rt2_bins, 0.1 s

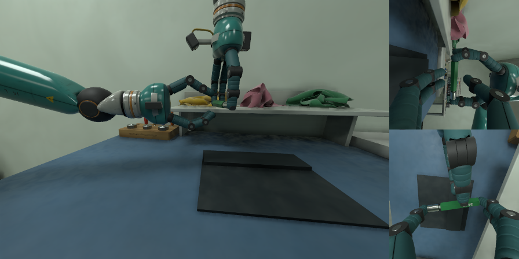R 487 100 1008, 0 0 -100, 89 45 0, 98, tips 0 -57 147, 12 51 148, -12 64 147. L 484 137 1000, 53 -85 0, 0 0 100, 33, tips 0 26 146, 12 -25 146, -12 -25 147. Base. Head 24 14. Camera 188 38 1016, 88 40 -25, 41 -91 0

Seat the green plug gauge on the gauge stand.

0 128 128 128 128 128 128 87 128 128 128 128 128 128 128 128 128 129 127 128 128 128 128 188 128 128 128 128 128 128 128 128 128 128 128 128 128 128
